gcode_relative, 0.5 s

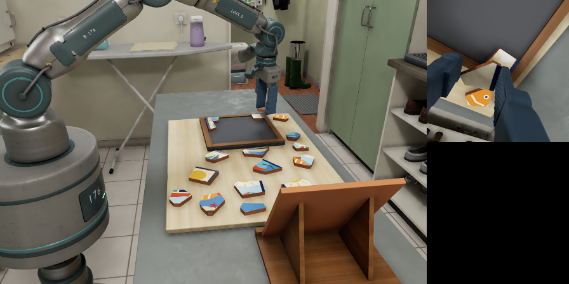R 619 372 936, -5 11 -99, -50 86 12, 46. Base. Camera 599 -777 1355, -11 89 -44, 99 12 -2

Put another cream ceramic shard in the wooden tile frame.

G91 G1 X-49.7 Y14.4 Z-11.9 A0.3 B0.0 C-14.0 S40.4
